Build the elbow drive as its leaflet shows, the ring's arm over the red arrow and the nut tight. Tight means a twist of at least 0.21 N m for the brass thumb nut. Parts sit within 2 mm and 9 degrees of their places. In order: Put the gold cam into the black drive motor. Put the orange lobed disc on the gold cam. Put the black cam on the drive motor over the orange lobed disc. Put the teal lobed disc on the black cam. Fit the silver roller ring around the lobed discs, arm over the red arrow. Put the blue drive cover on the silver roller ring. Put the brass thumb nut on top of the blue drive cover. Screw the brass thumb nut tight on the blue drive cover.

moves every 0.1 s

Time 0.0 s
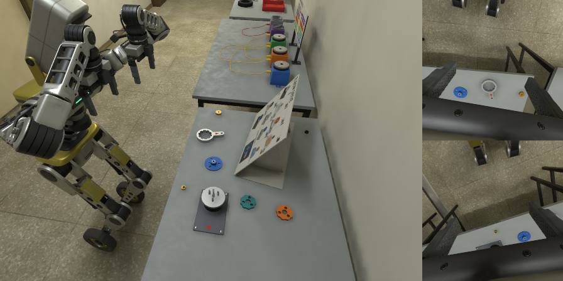C545 R412622414500600500529500596110e400600351 L435623464500600500529500596110e440602528

hold
R500498500 L500498500
R500493500e500493500 L500493500e500493500
R500487500e500486500 L500487500e500486500
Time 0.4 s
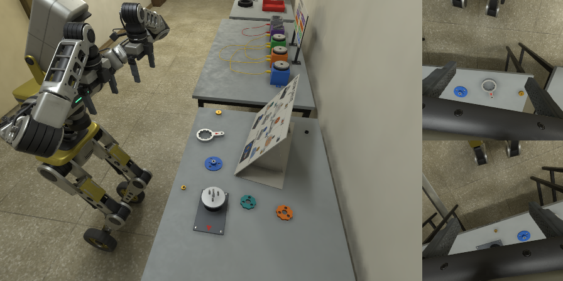C545 R412619414500600500529500596110e400599352 L435621464500600500529500596110e440601528

R500481500e500481500 L500481500e500481500
R500477500e500479501 L500477500e500479499
R500475500e500477502 L500475500e500477498
R500476500e500477501 L500476500e500478499
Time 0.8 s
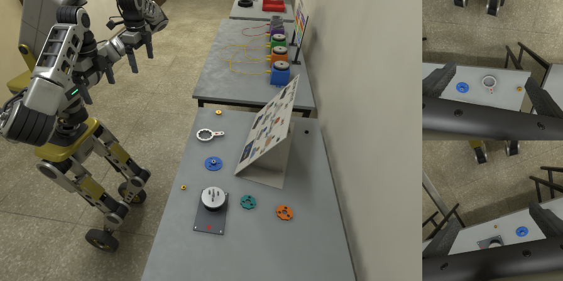C545 R412609414500600500529500596110e400590352 L435611464500600500529500596110e440592527

R500478500e500478500 L500478500e500478500
R500479500e500479500 L500480500e500479500
R500480500e500480500 L500480500e500479500
R500480500e500480500 L500480500e500479500
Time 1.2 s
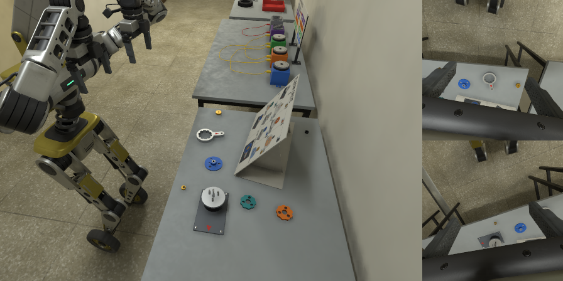C545 R412600414500600500529500596110e400581352 L435602464500600500529500596110e440582527

R500480500e500479500 L500480500e500479500
R500479500e500479500 L500479500e500479500
R500479500e500479500 L500479500e500479500
R500479500e500479500 L500479500e500479500
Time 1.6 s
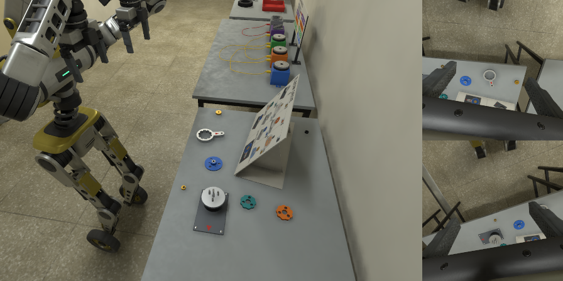C545 R412591414500600500529500596110e400571352 L435593464500600500529500596110e440573527

R500479500e500479500 L500479500e500479500
R500481500e500480499 L500481500e500480500
R500487500e500483498 L500486500e501482502
R500494500 L500493500
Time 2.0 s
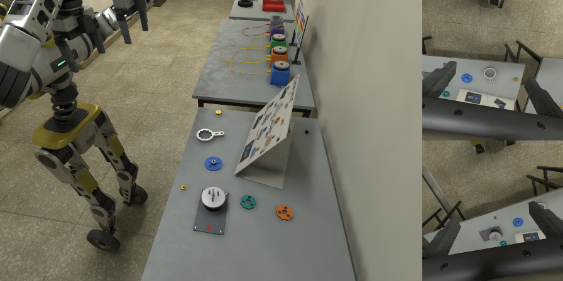C545 R412584414500600500529500596110e400563352 L435585464500600500529500596110e440565528

R500498500
hold
hold
hold
hold
